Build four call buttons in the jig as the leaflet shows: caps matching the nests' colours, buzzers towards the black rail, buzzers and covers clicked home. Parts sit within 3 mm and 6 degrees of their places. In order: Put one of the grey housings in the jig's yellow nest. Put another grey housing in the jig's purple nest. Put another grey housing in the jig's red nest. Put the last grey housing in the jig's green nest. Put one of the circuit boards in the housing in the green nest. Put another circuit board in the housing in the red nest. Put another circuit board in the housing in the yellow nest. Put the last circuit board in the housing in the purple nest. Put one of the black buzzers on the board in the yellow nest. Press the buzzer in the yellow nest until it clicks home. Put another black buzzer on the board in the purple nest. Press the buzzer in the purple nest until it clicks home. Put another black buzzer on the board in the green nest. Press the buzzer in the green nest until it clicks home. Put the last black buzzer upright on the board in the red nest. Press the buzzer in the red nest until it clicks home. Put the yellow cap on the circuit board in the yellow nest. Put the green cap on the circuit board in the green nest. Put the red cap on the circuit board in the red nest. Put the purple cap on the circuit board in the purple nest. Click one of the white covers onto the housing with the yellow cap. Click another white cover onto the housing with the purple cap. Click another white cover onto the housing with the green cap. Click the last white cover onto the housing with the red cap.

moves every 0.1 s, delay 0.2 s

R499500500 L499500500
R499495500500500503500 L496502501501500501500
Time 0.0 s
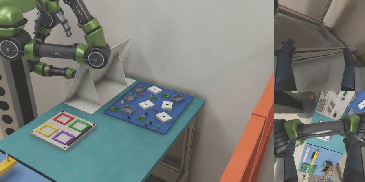C530 R410599558500600500599500488126t500425646i512574647m488574647e458624553 L447750646578554469442582496126t500575645i512426647m488426647e330695685

R500487500501500509500 L492505503502500503500
R499472500502500519500 L483512506503501507500
R497456501503500531500 L473519510505501511500
R496441501504500540500 L464524514507502514500
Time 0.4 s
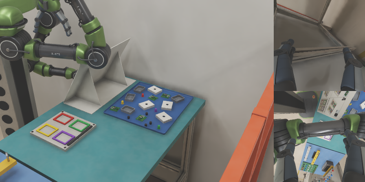C530 R410597558494600501599506488126t500425646i512574647m488574647e458624553 L445751647577556470441580497126t500575645i512426647m488426647e330695686

R495430501505500547500 L458526516508502516500
R498422500505500549500 L455525518509502517500
R502417499505500550500 L453524518509502518500
R510415499505500549500 L452522519509502518500
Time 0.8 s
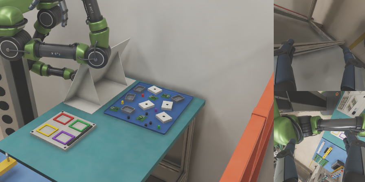C530 R408575559446584506583555490126t500425646i512574647m488574647e458623553 L432760652565571474427568506126t500575645i512426647m488426647e326692686

R517414498505500549500 L450520520509501518500
R527415497505500548500 L450517520509501518500
R535416496505500547500 L449515520509501519500
R544419495505500546500 L449513520508501519500
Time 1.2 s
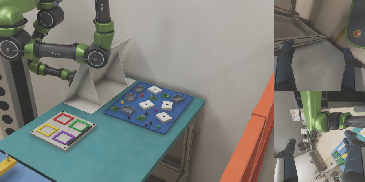C530 R411549558413549510548587494126t500425646i512574647m488574647e458623553 L418767658551584480417554512126t500575645i512426647m488426647e323690686

R552423495505500545500 L448511520508501519500
R560428494505500545500 L450508519508501518500
R567434493505500544500 L454505518508501516500
R574440492505500544500 L460503516507501514500
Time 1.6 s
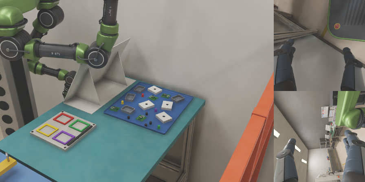C530 R425522557401499512499600500126t500425646i512574647m488574647e458623553 L401772665532594488408534518126t500575645i512426647m488426647e319687686

R579447492505500543500 L467501513505500512500
R584455491504500543500 L475500510504500509500
R589463491504500543500 L482500507503500507500
R592472490504500542500 L489500504
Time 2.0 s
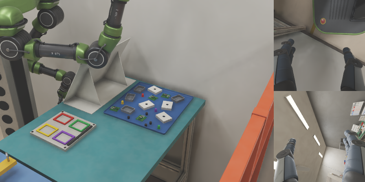C530 R450501554413452510453588506126t500425646i512574647m488574647e458623553 L387773671517598495404517521126t500575645i512426647m488426647e316684686

R595481490505500542500
R596490490505500542500
R597499490504500542500
R596509491504500541500
